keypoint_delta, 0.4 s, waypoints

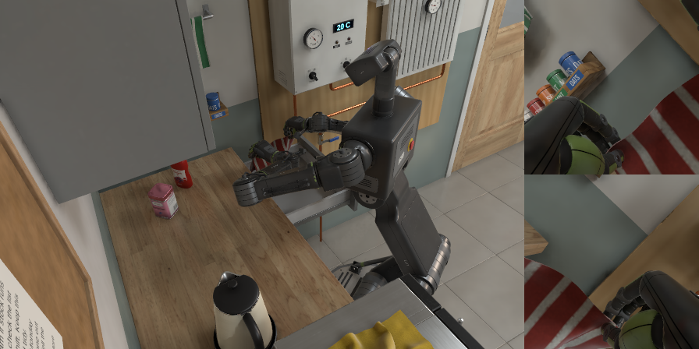R 29 1011 1515, -24 91 33, -60 -40 69, 0, tips 16 45 122, 21 58 125, 4 57 124, -13 53 122, -27 55 109. L -114 1014 1401, -51 71 49, 44 70 -56, 0, tips 17 -43 123, 21 -57 126, 3 -55 125, -13 -50 122, -28 -52 110. Base. Camera 2002, -6 62 78, 100 9 0

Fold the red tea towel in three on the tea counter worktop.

R482451472470486517469481512t502511495i499490496m500496498r500500500l500500500 L497458458470475505470471499t500484493i499512496m501505497r500500500l500499500 B500500500
